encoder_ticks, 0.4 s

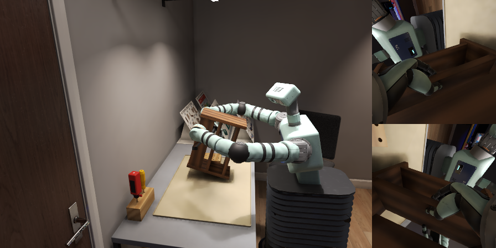R joints 102 55 -75 78 -58 103 -17, 517 -49 227, 9 84 -53, -97 -4 -22, 11, tips 13 27 104, 18 50 105, 3 51 105. L joints 101 58 -74 83 -56 96 -10, 515 52 227, 15 -83 -53, 97 4 22, 11, tips 13 -28 104, 18 -51 105, 4 -52 105. Torso joints 171. Base. Camera 338 1479 821, 22 -93 -31, -98 -22 -4
3205,2672,1192,2938,1390,3216,1859,11,13,27,104,18,50,105,3,51,105,3193,2705,1203,2990,1413,3145,1932,11,13,-28,104,18,-51,105,4,-52,105,171,0,0,2048

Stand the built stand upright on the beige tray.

3225,2710,1214,3001,1373,3156,1881,0,22,73,67,16,16,82,4,32,94,3217,2743,1222,3049,1389,3092,1949,0,21,-73,68,16,-18,83,4,-32,94,171,0,0,2048
